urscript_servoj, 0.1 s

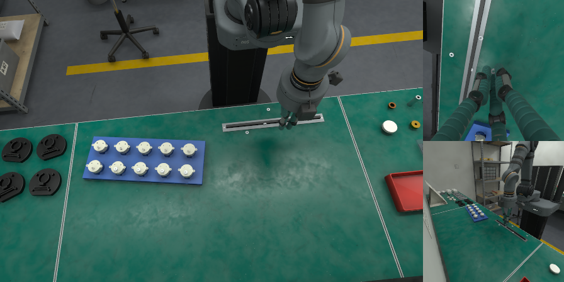R joints -6 -2 5 142 -9 37 31, 430 50 882, 0 1 -100, 54 84 1, 9. Torso joints 695. Base. Camera 754 -163 1528, -42 0 -91, 10 99 -4
servoj([-0.1119, -0.0315, 0.0891, 2.4870, -0.1577, 0.6522, 0.5342])
rq_move(237)
set_torso([0.695])
set_base([0.000, 0.000, 0.0000])

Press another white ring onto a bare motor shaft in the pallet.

servoj([0.0162, -0.0154, 0.0909, 2.4857, -0.1677, 0.6560, 0.3977])
rq_move(242)
